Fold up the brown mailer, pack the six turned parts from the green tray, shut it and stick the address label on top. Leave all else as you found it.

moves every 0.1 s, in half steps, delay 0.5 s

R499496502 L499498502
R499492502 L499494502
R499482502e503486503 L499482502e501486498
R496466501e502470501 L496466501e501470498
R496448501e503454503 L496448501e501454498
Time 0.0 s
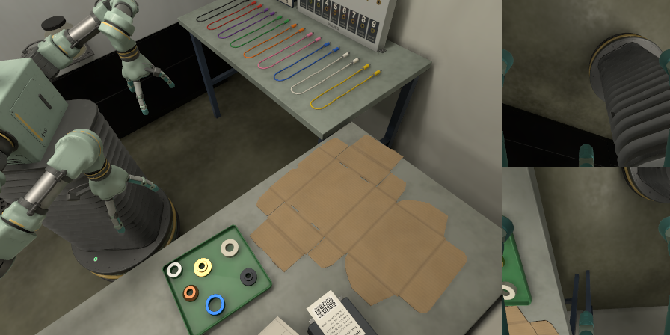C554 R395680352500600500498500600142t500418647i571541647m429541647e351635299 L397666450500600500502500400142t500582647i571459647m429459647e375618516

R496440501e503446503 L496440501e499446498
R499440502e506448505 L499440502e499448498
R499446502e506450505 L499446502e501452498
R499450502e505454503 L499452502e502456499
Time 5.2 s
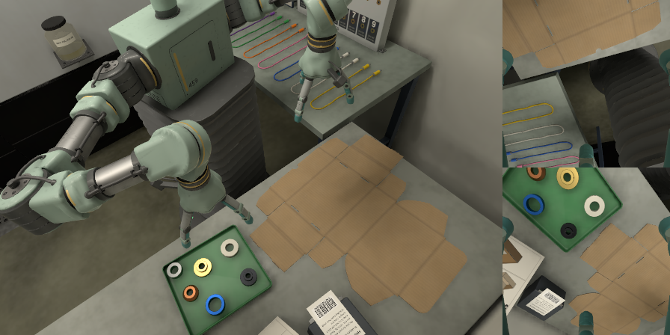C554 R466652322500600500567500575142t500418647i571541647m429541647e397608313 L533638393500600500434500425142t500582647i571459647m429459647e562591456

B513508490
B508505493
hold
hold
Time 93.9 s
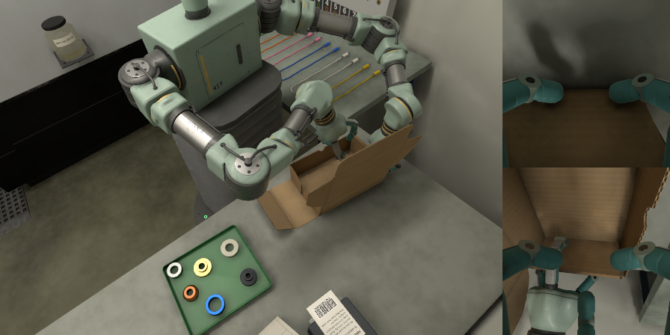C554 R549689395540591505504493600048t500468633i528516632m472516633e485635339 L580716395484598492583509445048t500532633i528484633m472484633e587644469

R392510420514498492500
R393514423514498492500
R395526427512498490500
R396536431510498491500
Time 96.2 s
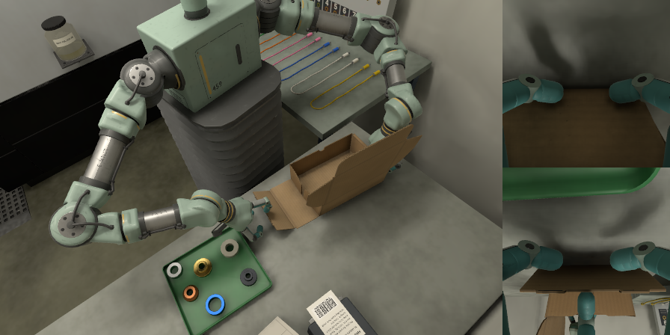C554 R486713352552581527497470595048t500468633i528516632m472516633e390646320 L580716395485598492583508445048t500532633i528484633m472484633e587644469

R517520514502502493500 L498428515503500495500
R526516517504500493500 L496410514505500494500
R534510521504500493500 L486400508504500493500
R537504520502500493500 L473406500505502490500
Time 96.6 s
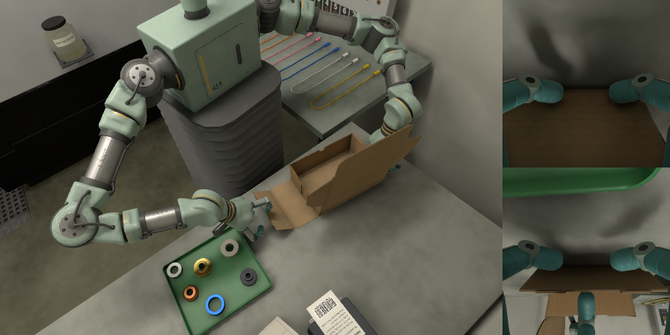C554 R487713352552581527497470595048t500468633i528516632m472516633e390646320 L580716395485598492583509445048t500532633i528484633m472484633e587644469

R538500522502500493500e537520497 L443434484505502490500
R538498522502500493500 L417464468505500490500
R533496519 L403500462506500492500
R525496515 L406526464506500492500
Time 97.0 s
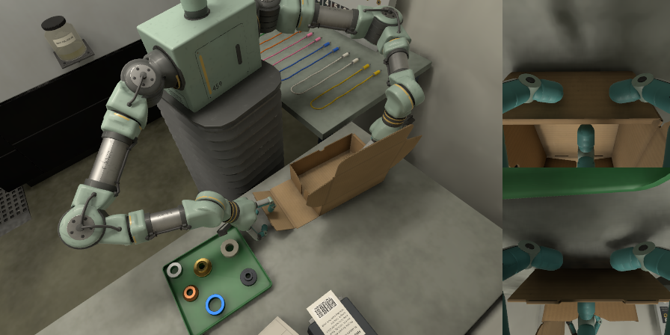C554 R490716354556578528496469595048t500468633i528516632m472516633e392649321 L580703397487599493584507446048t500532633i528484633m472484633e588638471

R515496508501500498500 L424560475506500492500
L443586484503500491500
L467602493502500493500
L483602499
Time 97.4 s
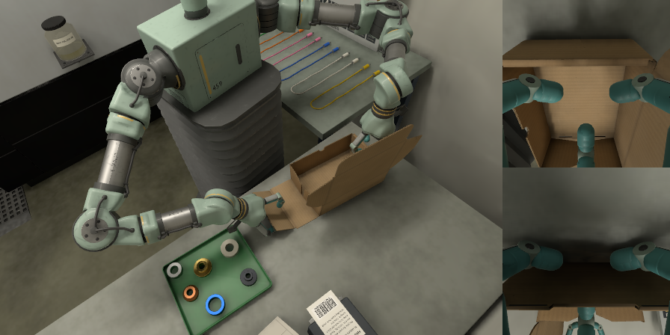C554 R498717358559575530495467594048t500468633i528516632m472516633e399654321 L567693393495600497584503445048t500532633i528484633m472484633e589631462

L496584501
L499562502
L501540502
R499496502 L499524504
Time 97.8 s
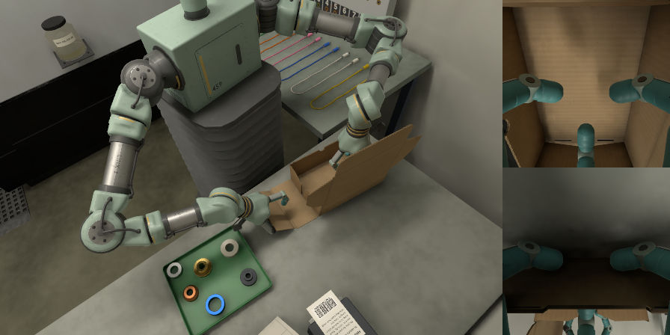C554 R500717359560574530494467594048t500468633i528516632m472516633e400655321 L557704389499600500584501445048t500532633i528484633m472484633e586636454

R501490504 L501510502
R506480507
R513468509
R518458511 Lt500501501i500499501m500501501
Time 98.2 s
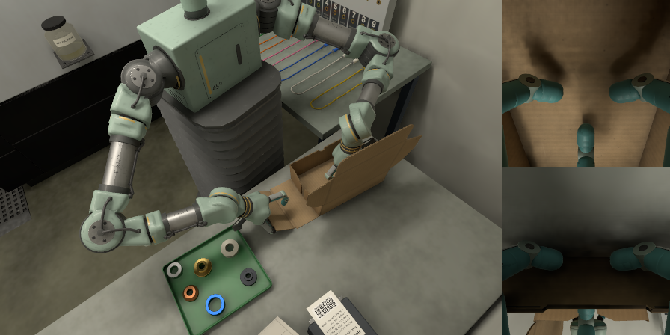C554 R500716359560574530494467594048t500468633i528516632m472516633e400655321 L556719388500600500584500445048t500532633i528484633m472484633e583646452

R522450512499500502500
R525446513
R530446516497500505500i499500501e547480484
R535446521497500505500
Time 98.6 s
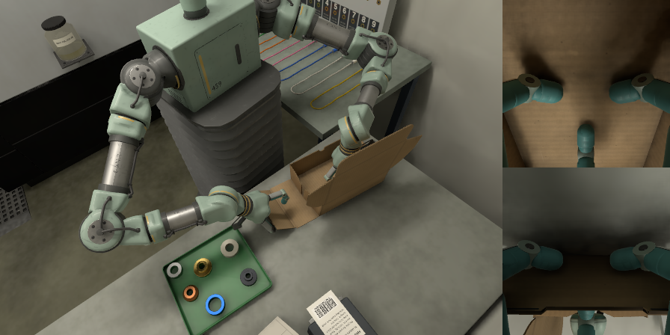C554 R501714359560574530494467594048t500468633i528516632m472516633e400655320 L556720388500600500584500445048t500532632i528484632m472484632e582648452

R542446523495500506500t500501500
R548448527496500507500i498500500
R555452529496500507500i497500499 Li500499502m499501502
R560456532497500509500
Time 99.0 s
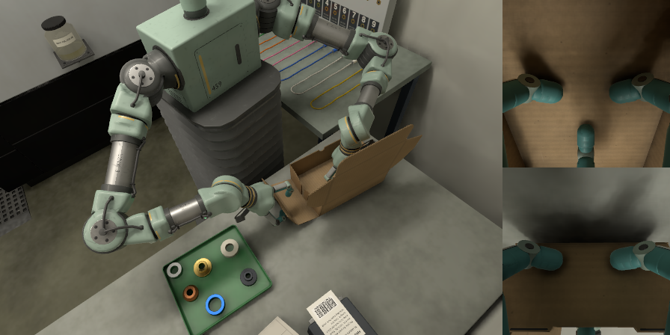C554 R505706361559575530495467594049t500467633i529516632m472516633e404653319 L556720388500600500584500445048t500532632i528484632m473484632e582648452

R564464533496500507500e600482499
R567472534i498501500e597482504 Lt500501501
R567482534499500502500
R562488533
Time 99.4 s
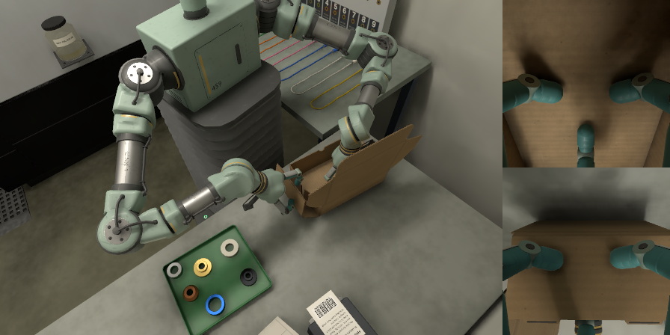C554 R513696366555579528496469595048t500468633i529515633m472516633e420649316 L556720388500600500584500445048t500532632i528484632m473484632e582648452

R550494527 Lt500502501
R535496521i499502500
R518500511 Lt500502502
Lm498501502
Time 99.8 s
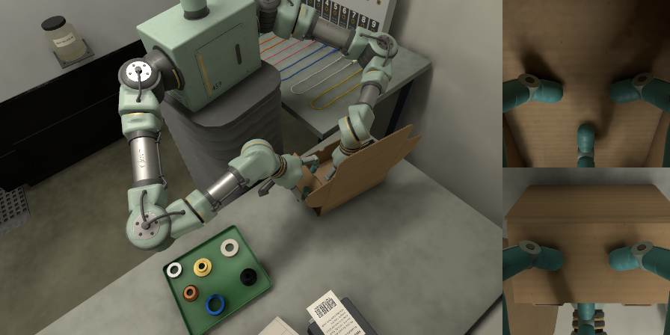C554 R524691371552581526497471596048t500468633i527515632m472516633e433647316 L556720388500600500584500445048t500532633i528484632m473484632e582648452

hold
Lt500501502
Ri501500501
hold
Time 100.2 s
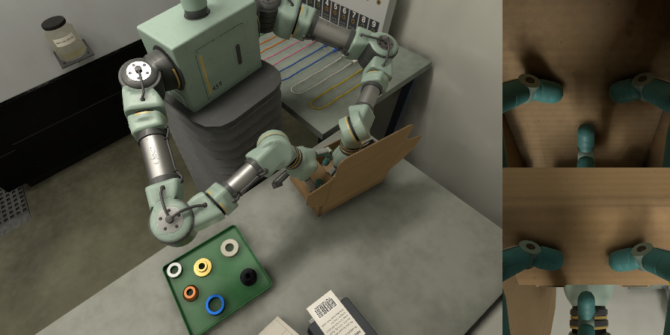C554 R533690376552581526497471596047t500468633i526516632m472516633e446647319 L556720388500600500584500445048t500532633i528484632m472484632e582648452

hold
Ri502500501 Lm498502501
R500500500
Lt500501501
hold
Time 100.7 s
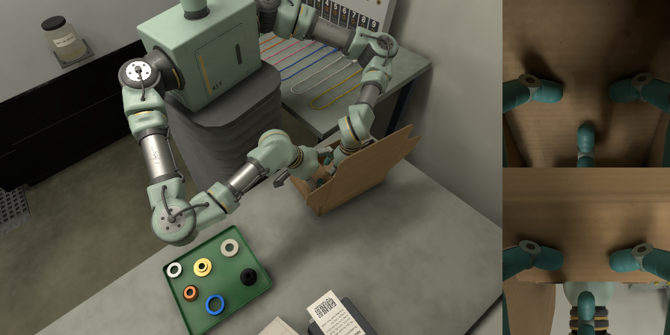C554 R533690376552581526497471596047t500468633i527516632m472516633e446647319 L556720388500600500584500445048t500532633i528484633m472484633e582648452

Lm498501501
hold
hold
R483494493501500498500t500497505i510505511m493504510 Li501499501
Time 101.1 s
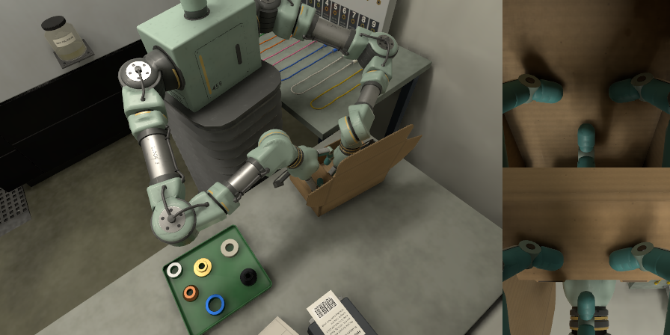C554 R533690375552581526497471596048t500468633i527516633m472516633e446647319 L556720388500600500584500445048t500532633i528484633m472484633e582648452

R464490484502500493500t500486513i519510516m486508514
R434484468505500488500t500476513i529515513m481511512
R410484458506500486500i525513506 Lt500501501
R395490450509500483500i518509501e340498488
R390502447509500483500e329494499 Lm498500501
R392516447507500483500i496498499e330488511 Lt500500501
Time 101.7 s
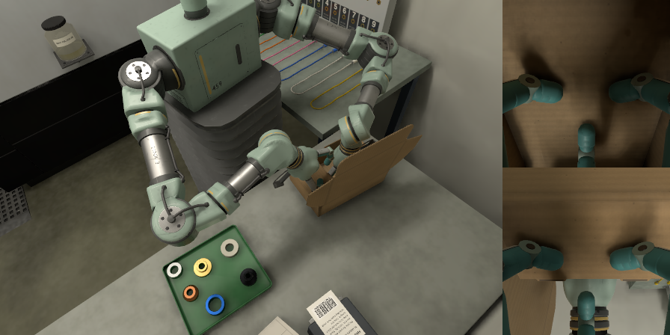C554 R531690375553581527497470595055t500467636i532519639m468518638e442647318 L556720388500600500584500445048t500531633i528484633m472484633e582648452

R392524447507500488500i489495499e339480521
R395526448504500493500i489495498e359466526
R400524451
R420520462499500502500 Li501500502
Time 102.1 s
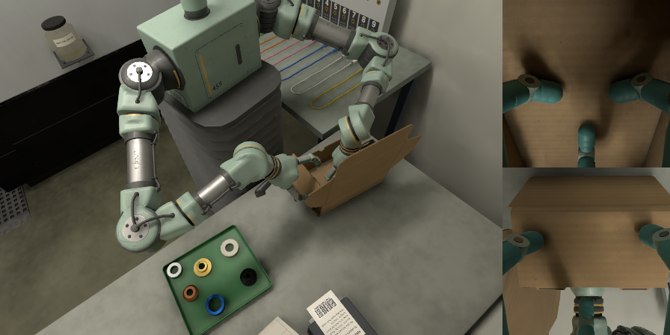C554 R516688367560574530494467594103t500444647i560533648m452528647e415647315 L556720388500600500584500445048t500531633i528484633m472484633e582648452

R441516472
R469508486
L499508504
hold
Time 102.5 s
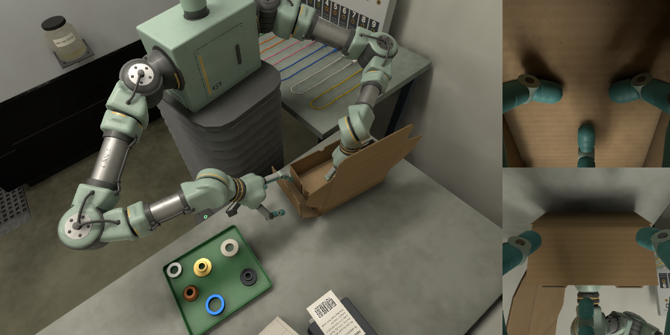C554 R498692358565569532492464593098t500444647i552529647m452528647e393644318 L556720388500600500584500445048t500531633i528484633m472484633e582648452

hold
hold
hold
hold
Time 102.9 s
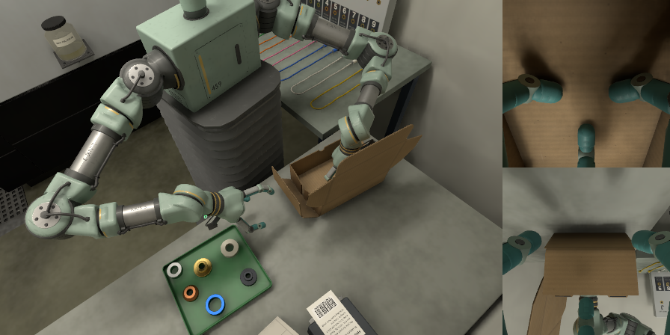C554 R486695352565569532492464593096t500444647i549528646m452528647e381639322 L556720388500600500584500445048t500531633i528484633m472484633e582648452

R501496504
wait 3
R510506505
R522516510499498502500
R538526516499498504500 Li502501501
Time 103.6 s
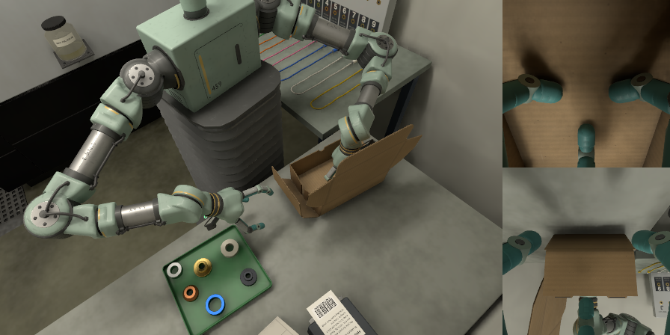C554 R486695352564570532492464593096t500444647i549528646m452528647e380639322 L556720388500600500584500445048t500531633i528484633m472484633e582648452

R549528519499498504500
R557518523500500500500
R561504528501500496500
R562490532502500493500
R562484533504500493500e560526492 Lm498499502
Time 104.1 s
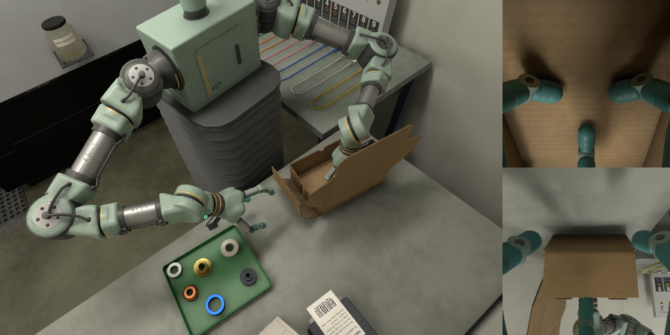C554 R488697353564570532492464593096t500444647i549528646m452528647e385642321 L556720388500600500584500445048t500531633i528484633m472484633e582648452

R562484533e565524493 Li502501502
R565486535501500496500e571524493
R563494535m499500500 Lt500499502
R560500534
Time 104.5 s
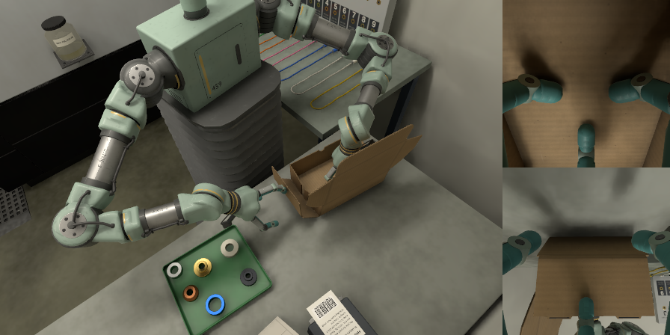C554 R498700357564570533491464593096t500444647i549528646m452528647e395649319 L556720388500600500584500446048t500531633i528484633m472484632e582648452

R557506531m499501500
R552512528 Lt500500501
R543516525495500510500
R533516519491500517500m499501500
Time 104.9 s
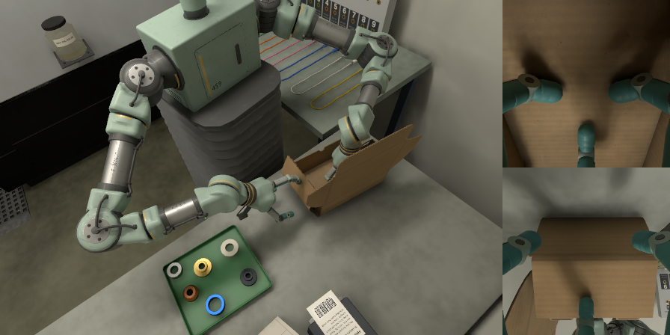C554 R510698363566567534490463592096t500444647i549528646m452528647e407653318 L556720388500600500584500446048t500531633i528484633m472484633e582648452

R525512515488500522500 Lt500501501m498500501
R516510510489500520500
R508504506491500513500 Li501501501
Lt500501501
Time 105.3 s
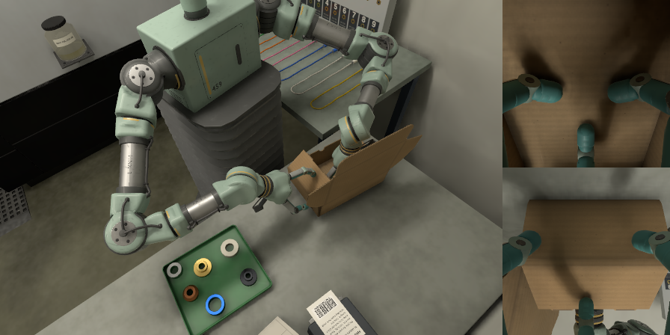C554 R520699368566567534490463592096t500444647i549528646m452528647e419658319 L556720388500600500584499446047t500531634i528484633m472484633e582648452

hold
R501498502m500499500
Lt500501501
R501500502499500502500t500504500i496498500m504498500
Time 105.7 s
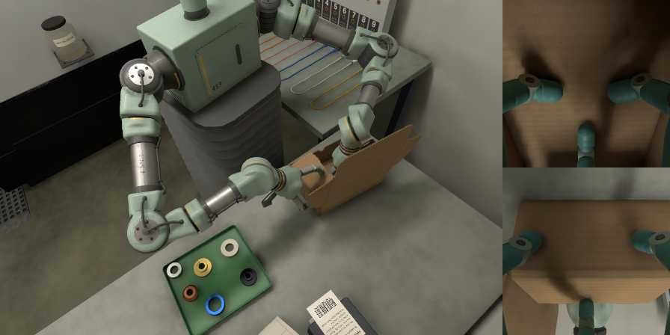C554 R524702370557576530494468594097t500444647i549528646m451529646e430656319 L556720388500600500584500446047t500531633i528484633m472484633e582648452

R502510499494500514500t500511500i489494500m511494500e532480497
R506520498488500529500t500511500i489494500
R509528495482500537500t500509499i489494497m511494499
R510530497479500540500t500511493i489494493m498500500
R507526496478500538500t500511489i489495490 Li501500501
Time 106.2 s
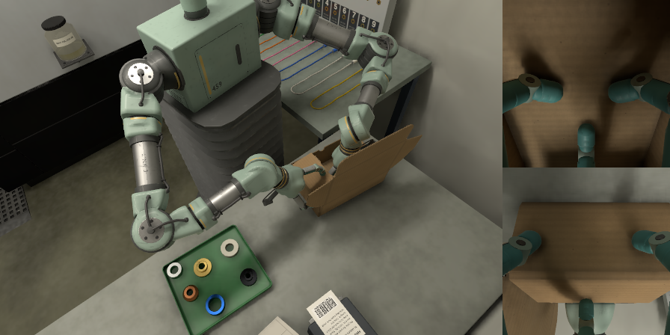C554 R524702370556578529494469595097t500444647i549528646m451528646e430656319 L556720388500600500584500445047t500531633i528484633m472484633e582648452

R505518496481500535500t500511488i494498494m495501501
R503516497485500527500t500504494i495498494 Lm497499501
R503520495491502517500t500501499i496498495
R503526495497500505500
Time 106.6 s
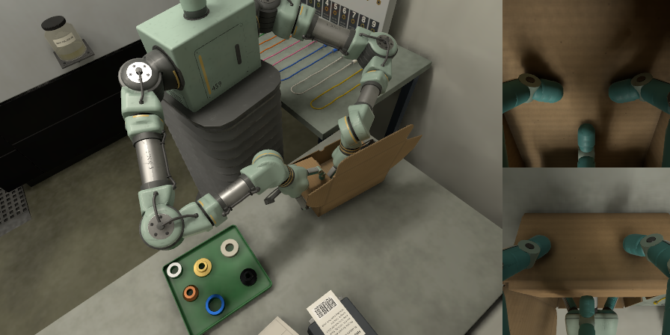C554 R525705370545586524498474597079t500454647i541523646m458526646e439652319 L556720388500600500584500445047t500531633i528484633m472484633e582648452

R500526494503500495500 Lm498499501
R499520496504500493500m500499500
Rt500501499
Rt500503502i494497498m509495500
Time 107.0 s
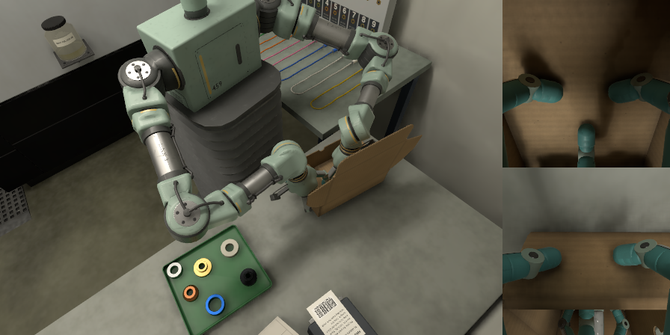C554 R525710368525596513502486599066t500467634i531518637m453527646e453646321 L556720388500600500584500445047t500531633i528484633m472484633e582648452

Rt500502504m511494500
Rt500502503i492497497m512493499
Rt500503500i492497497m513493499
Rt500504498i491497496m513492498 Li502500501
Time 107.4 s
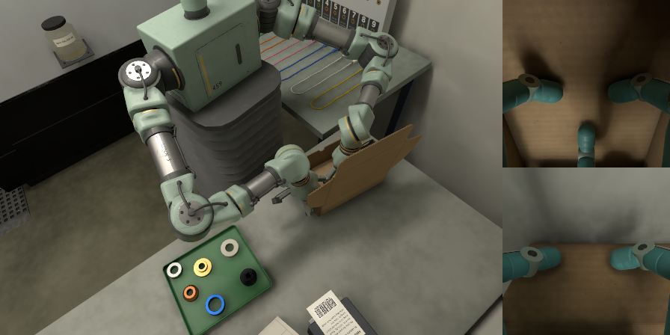C554 R526714367525596513502486599065t500466636i528516633m453528647e452649322 L556720388500600500584500445048t500531633i528484632m472484632e582648452

R500496500500500500500m514492498
R498498499499500502500t500505498i491498496m515491498
R495500497496500507500t500505498m516491498
R493502498495500510500t500506498i491498496m517490497 Lm498499502
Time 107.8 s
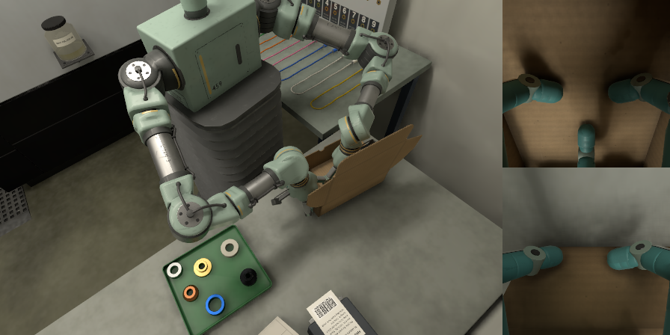C554 R525715367526596513503485599062t500467639i527514632m454527647e452649322 L556720388500600500584500445048t500531633i528484632m472484632e582648452

R493502498493500512500m517490497
R493500498493500512500t500506496i491497497m519489496
R493498498495500510500t500505494i491497497m519489495
Rt500505494i491497497m520489495
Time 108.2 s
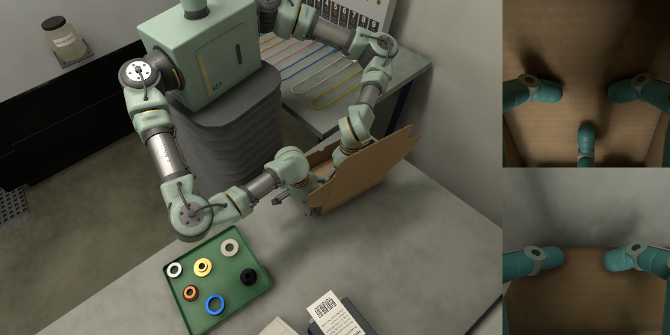C554 R525715367524596513503486599057t500469637i524511631m456526647e453648322 L556720388500600500584500445048t500531633i528484632m472484632e582648452

Rt500504495i491497497m520489494
Rt500503497i491497497m520489493 Lm499499502
Rt500509497i486495495m519489487 Li501500502
R498496501i487495495m516491489
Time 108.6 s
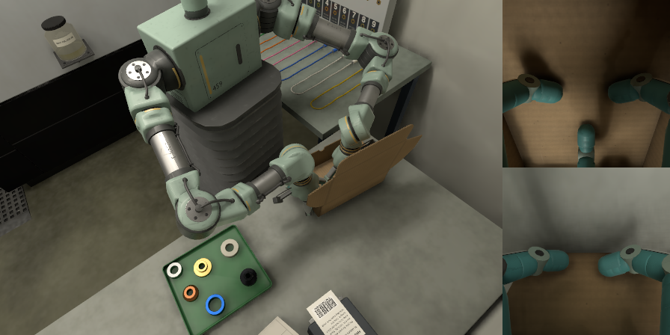C554 R525716367517598509503490599046t500474635i519509628m461522647e457647323 L556720388500600499584500445048t500531633i528484632m472484632e582648452

Rm515492490
Rt500506498i489497494m515492489
Rt500507498i488498494m516491488 Lt500502501
Rt500507497i488498493m517490486
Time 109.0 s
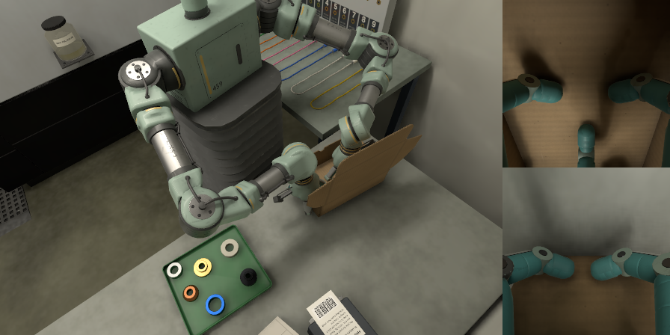C554 R524716367515599507504492600028t500480628i513505627m473515644e458646323 L556720388500600499584500445048t500531633i528484632m472484633e582648452

Rt500508497i487498493m517490485
Rt500508496m516490485
Rt500513495i483495491m518489480 Li501499501
Rm517490482 Lt500498501i498501501m503501501
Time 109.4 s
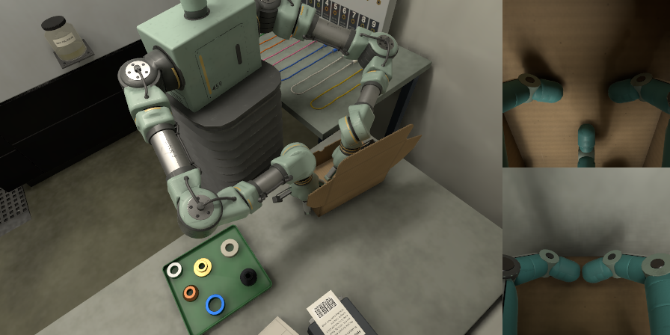C554 R524716366515599508504492600017t500485628i508500626m476514640e458646323 L556720388500600500584500445048t500531633i528484633m472484633e582648452

Ri483494490m516490485 L499500504t500496500i496502500m504502500
Rt500512494i482494487 L497490503i495502500m505502500
Ri482493486 L487468504497500503500i495502500m505503500
Rt500512493i481493484m516490487 L473444502492500507500t500494500i495502500m505503500
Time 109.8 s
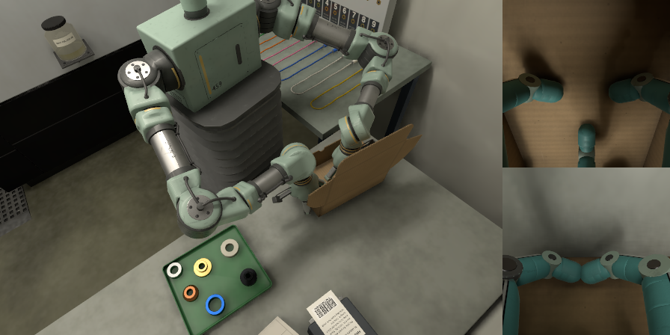C554 R524716366515599508504492600014t500487628i507499627m478513636e458646323 L556720388500600500584500446048t500532633i528485633m472484633e582648452

Rt500512493i481492484 L450426500483500513500i495502500m504503500
Ri480492483m516489488 L430422498477500520500i496503500m505503500
Rt500512492i480491482 L415424496471500523500t500497500i496503500m505503500
Ri481492485 L407428495470498524500t500497500i496503500m505502500
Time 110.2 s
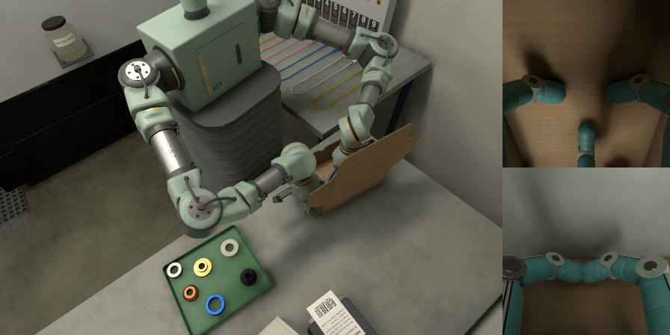C554 R524716366515599508504492600011t500490630i506500630m479513633e458646323 L556720388500600500584500445040t500528633i524486633m476486633e583647452

L400440486469498522500t500496500i495502500m505502500
L398452479470500519500t500496500i495502500m505503500
Rt500513492 L402472473475500514500t500496500i495502500m505503500
Ri481492484 L414486471484500509500t500495500i496503500m505503500
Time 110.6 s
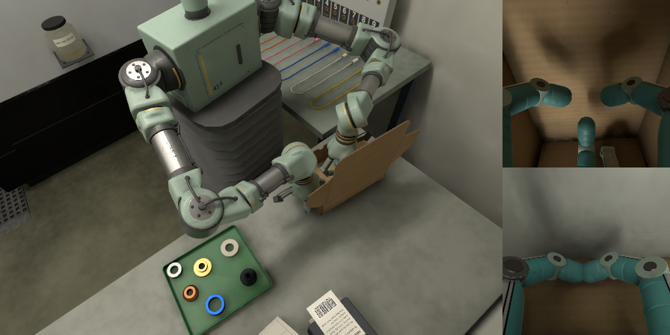C554 R524716366515599507504492600010t500491630i505500630m479513633e458646323 L546707388491599489584501445028t500523633i519489633m481489633e584646457

L437498477491500505500t500495500i496503500m505503500
Ri480491483 L460502485t500495500i495503500m505503500
Rm516488488 L481504493t500495499m505503499
Ri480491482 Lt500495499i495503499m505503499
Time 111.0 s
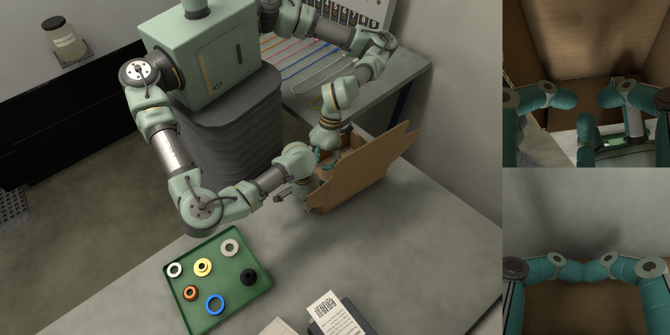C554 R524716366515599507504492600010t500491631i505500631m479513633e458646323 L528697384479593470584502446017t500518633i514492633m487492633e582651456

Rm516488489 Lt500495500i495503500
Rt500513491 Lt500495500
Ri479491481 Lt500497499i498501499m501501499
Lt500492493i488506490m512507490
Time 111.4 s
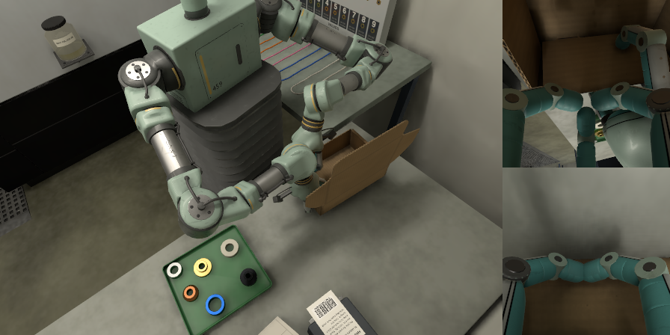C554 R524716366515599508504492600010t500491631i505500631m479513633e458646323 L517696380476591465584501446005t500512633i509495633m492496633e579655450

Lt500484487i479512479m521512479
L498496501t500479480i473515468m527516468
Ri479490480 L496496501t500480482i474515470m526515470
hold
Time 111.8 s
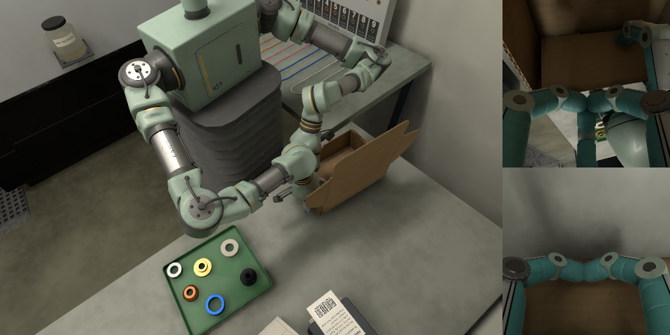C554 R524716366515599508504492600009t500491631i505500631m479513634e458646323 L517697380476591465584501446000t500509634i507496634m494497634e579655450

Ri480491484m516488488 Li474514471
hold
Ri480491483m516488489
hold
Rm516488488
